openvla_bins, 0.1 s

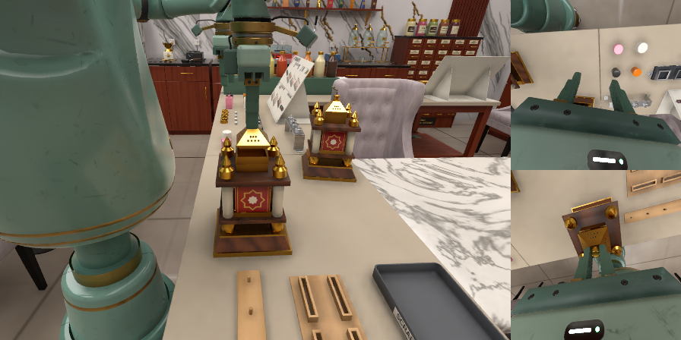R -6 -88 493, -1 90 45, 5 45 -89, 15. L -82 -269 843, -2 90 44, 22 -43 88, 54. Base. Camera 386, 2 -90 -44

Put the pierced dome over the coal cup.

128 128 128 128 128 128 20 128 128 128 128 128 128 124 128 128 128
